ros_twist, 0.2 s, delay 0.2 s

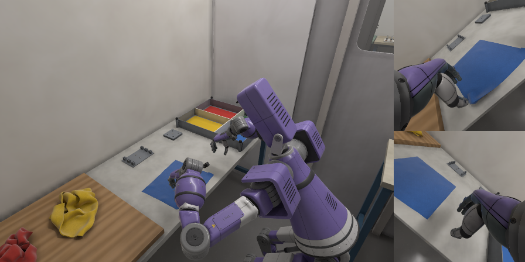R 472 -118 924, 0 0 -100, 99 17 0, 49, tips 15 15 125, 21 79 126, 4 79 125, -13 79 122. L 469 230 925, -1 0 -100, -98 18 1, 50, tips 15 -14 125, 21 -79 125, 4 -79 126, -12 -80 122. Base. Camera -108 857 1760, 52 -68 -52, -80 -59 -2

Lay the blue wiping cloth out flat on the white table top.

right_twist: {linear: {x: 0.054, y: 0.077, z: -0.029}, angular: {x: 0.02, y: -0.04, z: 0.13}}
right_gripper: {position: 0.045}
right_thumb: {thumb_x: -0.001, thumb_y: 0.016, thumb_z: 0.000}
right_index: {index_x: 0.000, index_y: -0.016, index_z: 0.000}
right_middle: {middle_x: 0.000, middle_y: -0.015, middle_z: 0.000}
right_ring: {ring_x: 0.000, ring_y: -0.016, ring_z: 0.000}
left_twist: {linear: {x: 0.060, y: -0.012, z: -0.039}, angular: {x: 0.01, y: -0.03, z: 0.05}}
left_gripper: {position: 0.045}
left_thumb: {thumb_x: -0.001, thumb_y: -0.016, thumb_z: 0.000}
left_index: {index_x: 0.000, index_y: 0.016, index_z: 0.000}
left_middle: {middle_x: 0.000, middle_y: 0.015, middle_z: 0.000}
left_ring: {ring_x: 0.000, ring_y: 0.016, ring_z: 0.000}
cmd_vel: {linear: {x: 0.000, y: 0.000}, angular: {z: 0.00}}
